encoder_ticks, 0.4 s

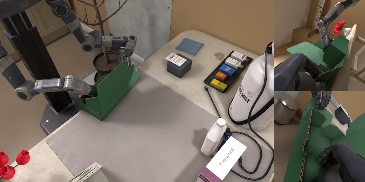R joints -11 28 -22 78 31 -70 -48, 486 75 768, 17 -2 -99, 23 97 2, 47, tips 15 17 124, 21 79 126, 4 78 125, -13 78 121, -27 80 109. L joints 65 21 -15 60 89 -109 -123, 420 328 785, 59 -54 -60, -10 69 -72, 0, tips 16 -38 124, 22 -51 125, 5 -50 124, -12 -47 122, -28 -49 109. Torso joints 535. Base. Camera 1181 -284 1719, -47 44 -76, 73 68 -6
1924,2361,1798,2940,2396,1249,1503,47,15,17,124,21,79,126,4,78,125,-13,78,121,-27,80,109,2789,2282,1874,2727,3061,812,654,0,16,-38,124,22,-51,125,5,-50,124,-12,-47,122,-28,-49,109,535,0,0,2048

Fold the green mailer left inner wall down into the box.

1932,2374,1801,2961,2400,1203,1509,55,17,11,125,22,83,126,4,78,126,-13,78,121,-27,80,109,2790,2281,1874,2730,3059,812,657,0,19,-69,107,19,-32,115,5,-41,119,-11,-43,120,-28,-49,109,534,0,0,2048
